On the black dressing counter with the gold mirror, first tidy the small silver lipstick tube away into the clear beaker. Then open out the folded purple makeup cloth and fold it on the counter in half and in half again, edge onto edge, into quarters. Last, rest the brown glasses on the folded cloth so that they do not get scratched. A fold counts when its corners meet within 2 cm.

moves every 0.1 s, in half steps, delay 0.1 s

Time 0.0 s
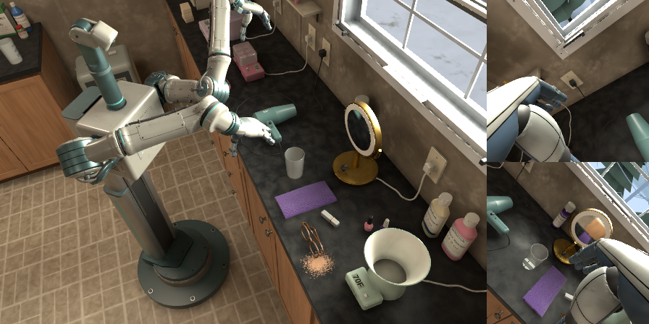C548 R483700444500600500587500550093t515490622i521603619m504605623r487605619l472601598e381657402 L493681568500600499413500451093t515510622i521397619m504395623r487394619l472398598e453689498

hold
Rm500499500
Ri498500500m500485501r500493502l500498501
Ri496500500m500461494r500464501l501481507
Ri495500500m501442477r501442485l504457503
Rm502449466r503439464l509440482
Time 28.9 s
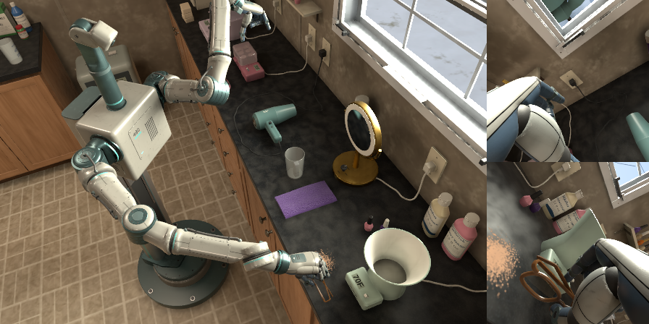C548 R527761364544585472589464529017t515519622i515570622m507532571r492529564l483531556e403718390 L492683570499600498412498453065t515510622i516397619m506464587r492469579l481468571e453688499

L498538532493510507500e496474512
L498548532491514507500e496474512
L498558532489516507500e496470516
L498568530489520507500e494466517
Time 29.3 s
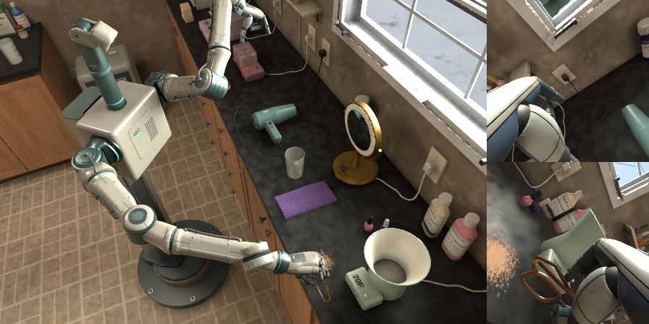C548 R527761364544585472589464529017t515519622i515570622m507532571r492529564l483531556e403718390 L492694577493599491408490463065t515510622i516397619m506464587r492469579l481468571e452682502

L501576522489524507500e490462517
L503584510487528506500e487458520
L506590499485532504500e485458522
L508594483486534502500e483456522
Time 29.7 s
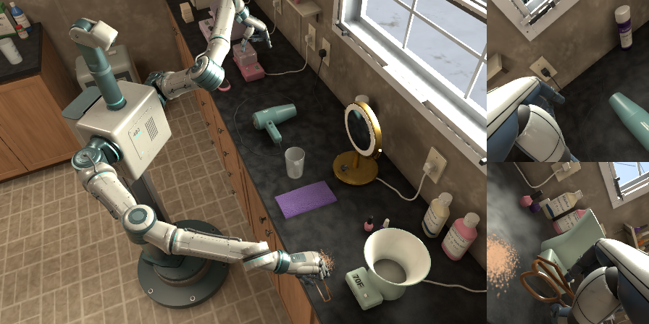C548 R527761364544585472589464529017t515519622i515570622m507532571r492529564l483531556e403718390 L492709579486598484403483481065t515510622i516397619m506464587r492469578l481468571e450673507

L513594467486536500500e479456521
L515592450486540496500e475454523
L516584432487544494500e473456522
L516574413487546492500e471456522
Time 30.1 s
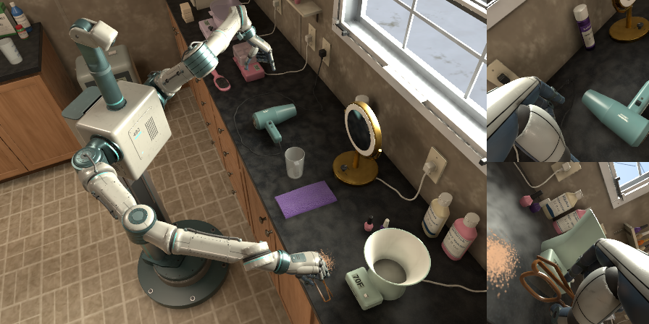C548 R527761364544585472589464529017t515519622i515570622m507532571r492529564l483531556e403718390 L494729571482596478402484511065t515510622i516397619m506464587r492469578l481468571e445663512

L516564399490546488500e466458524
L516554387490546484500e462460523
L511540378490546482500e462462523
L506526374490546482500e462464523
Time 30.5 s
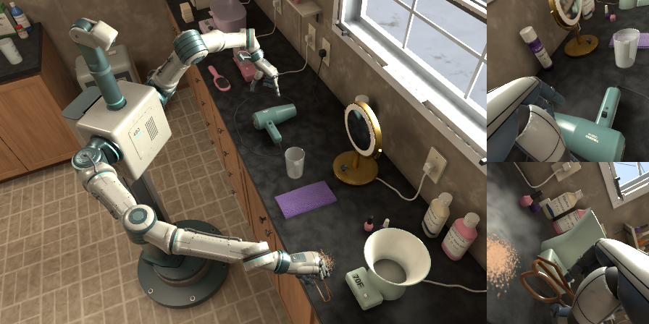C548 R527761364544585472589464529017t515519622i515570622m507532571r492529564l483531556e403718390 L497743548482596477411494545065t515510622i516397619m506464587r492469578l481468571e437654517

R500500500 L501512375493544481500e462468523
L495502376493544479500e462470523
L490494382495540477500e463472521
L487488391495536479500e465476519
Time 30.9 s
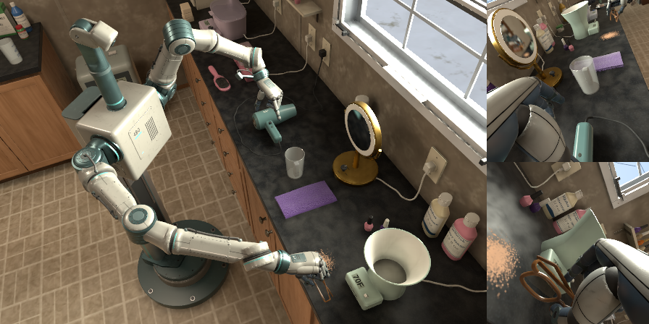C548 R527761364544585472589464529017t515519622i515570622m507532571r492529564l483531556e403718390 L497745521489597477431509572065t515510622i516397619m506464587r492469578l481468571e429648521

L482484400497534479500e469480520
L480484412497530481500e471484516
L482484427496524483500e476488515
L484484441498520486500e480490513
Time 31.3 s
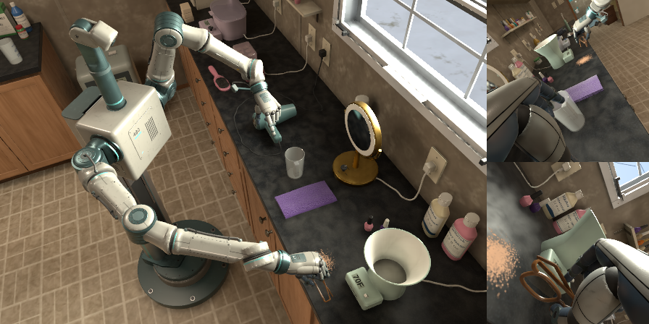C548 R527761364544585472589464529017t515519622i515570622m507532571r492529564l483531556e403718390 L493742500498597477453519586065t515510622i516397619m506464587r492469578l481468571e422644524

L486486458497516490500e484492510
L488490470499510494500e491494507
L494494483499506496500
hold
